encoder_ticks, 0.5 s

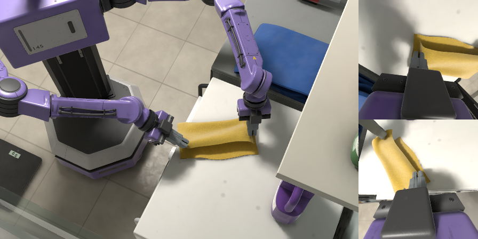R joints 98 -13 67 68 51 34 -128, 550 277 64, 51 61 -61, 77 -64 0, 3. L joints 107 71 67 78 -58 -78 11, 584 496 64, 30 -8 -95, -26 -96 0, 4. Torso joints 704. Camera 1083 123 1448, -40 11 -91, 33 94 -3
3162,1899,2808,2827,2633,2429,592,3,3265,2860,2806,2933,1393,1162,2170,4,704

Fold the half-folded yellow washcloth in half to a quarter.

3169,1905,2805,2841,2621,2443,609,0,3264,2854,2804,2927,1394,1157,2174,5,704
